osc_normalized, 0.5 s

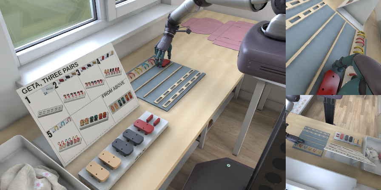R 574 -233 27, -1 0 -100, 8 100 0, 94, tips 15 -8 124, 24 101 126, 6 101 125, -10 40 66, -21 39 59. Base. Camera 58 839 703, 41 -67 -61, -85 -52 0

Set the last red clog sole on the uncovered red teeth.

[0.000, 0.000, -0.011, 0.000, 0.000, 0.000, -0.77, 0.005, 0.030, 0.000, 0.000, -0.031, 0.000, 0.002, -0.033, 0.000, 0.000, 0.000, 0.000, 0.000, 0.000, 0.000, 0.000, 0.000, 0.000]
